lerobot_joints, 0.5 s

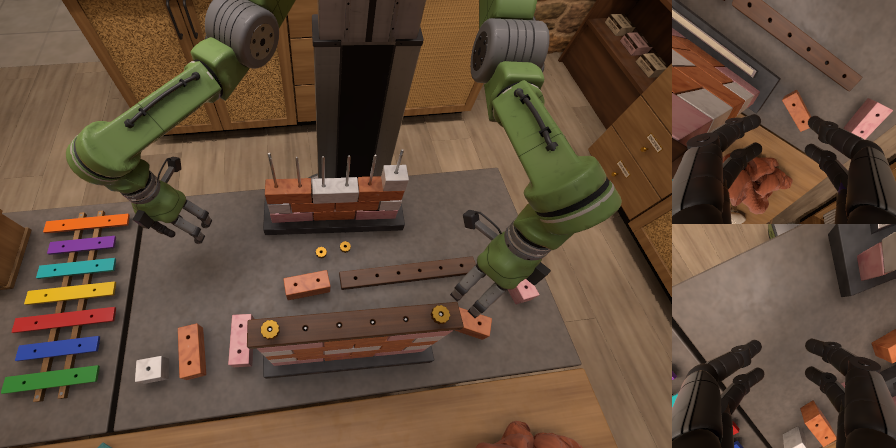R joints 40 -19 68 41 46 -118 -71, 386 -418 108, -2 14 -99, 32 94 13, 48, tips 18 -32 147, 18 32 146, -18 33 147, -18 -32 147. L joints -5 -2 58 47 43 -118 -8, 573 135 193, 13 -8 -99, -59 80 -14, 52, tips 18 34 147, 18 -34 147, -18 -34 147, -18 34 147. Torso joints 831. Base. Camera 752 -138 782, -48 5 -88, 5 100 2
{"right_j1.pos": 39.8, "right_j2.pos": -18.9, "right_j3.pos": 67.7, "right_j4.pos": 41.1, "right_j5.pos": 45.6, "right_j6.pos": -118.1, "right_j7.pos": -70.8, "right_grip.pos": 38, "right_thumb_x.pos": 18.2, "right_thumb_y.pos": -32.3, "right_thumb_z.pos": 146.9, "right_index_x.pos": 18.4, "right_index_y.pos": 31.8, "right_index_z.pos": 146.1, "right_middle_x.pos": -18.4, "right_middle_y.pos": 32.8, "right_middle_z.pos": 146.9, "right_ring_x.pos": -18.4, "right_ring_y.pos": -32.2, "right_ring_z.pos": 147.0, "left_j1.pos": -5.4, "left_j2.pos": -1.6, "left_j3.pos": 58.1, "left_j4.pos": 47.0, "left_j5.pos": 43.2, "left_j6.pos": -117.5, "left_j7.pos": -7.8, "left_grip.pos": 41, "left_thumb_x.pos": 18.4, "left_thumb_y.pos": 34.0, "left_thumb_z.pos": 146.8, "left_index_x.pos": 18.4, "left_index_y.pos": -34.0, "left_index_z.pos": 147.0, "left_middle_x.pos": -18.4, "left_middle_y.pos": -33.8, "left_middle_z.pos": 146.7, "left_ring_x.pos": -18.4, "left_ring_y.pos": 33.5, "left_ring_z.pos": 146.6, "t1.pos": 831.2, "forward.pos": 0.0, "left.pos": 0.0, "turn_left.pos": 0.0}

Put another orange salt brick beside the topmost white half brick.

{"right_j1.pos": 39.8, "right_j2.pos": -18.9, "right_j3.pos": 67.7, "right_j4.pos": 41.0, "right_j5.pos": 45.6, "right_j6.pos": -118.1, "right_j7.pos": -70.8, "right_grip.pos": 38, "right_thumb_x.pos": 18.2, "right_thumb_y.pos": -32.2, "right_thumb_z.pos": 146.9, "right_index_x.pos": 18.4, "right_index_y.pos": 31.5, "right_index_z.pos": 146.1, "right_middle_x.pos": -18.4, "right_middle_y.pos": 32.7, "right_middle_z.pos": 147.0, "right_ring_x.pos": -18.4, "right_ring_y.pos": -31.9, "right_ring_z.pos": 146.5, "left_j1.pos": -6.1, "left_j2.pos": 7.4, "left_j3.pos": 46.6, "left_j4.pos": 36.8, "left_j5.pos": 34.8, "left_j6.pos": -105.9, "left_j7.pos": 6.3, "left_grip.pos": 42, "left_thumb_x.pos": 18.4, "left_thumb_y.pos": 34.2, "left_thumb_z.pos": 146.8, "left_index_x.pos": 18.4, "left_index_y.pos": -34.3, "left_index_z.pos": 147.1, "left_middle_x.pos": -18.4, "left_middle_y.pos": -34.1, "left_middle_z.pos": 146.7, "left_ring_x.pos": -18.4, "left_ring_y.pos": 33.8, "left_ring_z.pos": 146.7, "t1.pos": 831.3, "forward.pos": 0.0, "left.pos": 0.0, "turn_left.pos": 0.0}
